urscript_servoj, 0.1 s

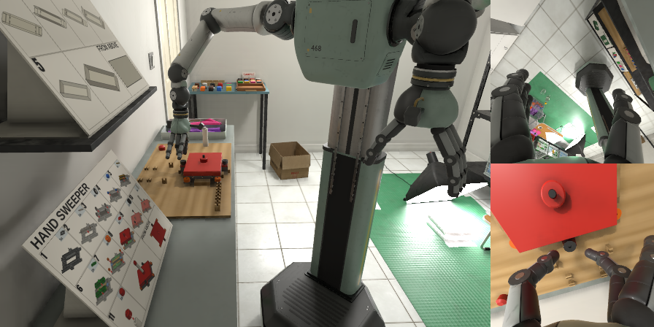R joints 19 93 -60 106 -44 -5 65, 331 -524 901, 9 7 -99, 81 58 11, 40, tips 0 -30 145, 23 102 129, 0 28 146, -23 103 129. L joints -31 133 20 119 -56 23 -125, 455 359 1158, 0 0 -100, 0 -100 0, 126, tips 0 76 145, 23 -74 147, 0 -74 147, -23 -74 147. Torso joints 885. Base. Camera 1032 502 1400, -66 -63 -41, -69 72 0
servoj([0.3275, 1.6167, -1.0388, 1.8414, -0.7625, -0.0851, 1.1284]) # right
rq_move(174) # right
set_thumb([0.000, -0.030, 0.145]) # right
set_index([0.023, 0.102, 0.129]) # right
set_middle([0.000, 0.028, 0.146]) # right
set_ring([-0.023, 0.103, 0.129]) # right
servoj([-0.5355, 2.3206, 0.3539, 2.0720, -0.9831, 0.3994, -2.1810]) # left
rq_move(0) # left
set_thumb([0.000, 0.076, 0.145]) # left
set_index([0.023, -0.074, 0.147]) # left
set_middle([0.000, -0.074, 0.147]) # left
set_ring([-0.023, -0.074, 0.147]) # left
set_torso([0.885])
set_base([0.000, 0.000, 0.0000])

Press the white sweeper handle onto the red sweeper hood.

servoj([0.3365, 1.6923, -1.1205, 1.8720, -0.6900, -0.0515, 1.1002]) # right
rq_move(155) # right
set_thumb([0.000, -0.035, 0.145]) # right
set_index([0.023, 0.102, 0.130]) # right
set_middle([0.000, 0.032, 0.146]) # right
servoj([-0.5340, 2.3194, 0.3532, 2.0738, -0.9835, 0.3985, -2.1807]) # left
set_base([0.000, 0.000, -0.0001])
